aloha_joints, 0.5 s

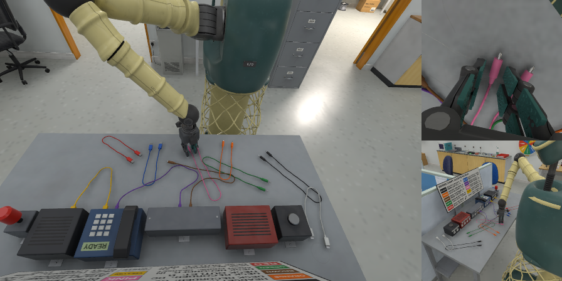R joints 121 43 17 137 -114 -40 -117, 453 -274 838, 0 0 -100, -45 90 0, 30. Torso joints 730. Base. Camera 1024 -234 1593, -64 7 -77, 3 100 6
[2.115, 0.751, 0.291, 2.385, -1.993, -0.696, -2.034, 0.27, 0.730, 0.000, 0.000, 0.000]

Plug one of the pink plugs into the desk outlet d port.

[2.114, 0.752, 0.290, 2.385, -1.996, -0.695, -2.032, 0.00, 0.730, 0.000, 0.000, 0.000]
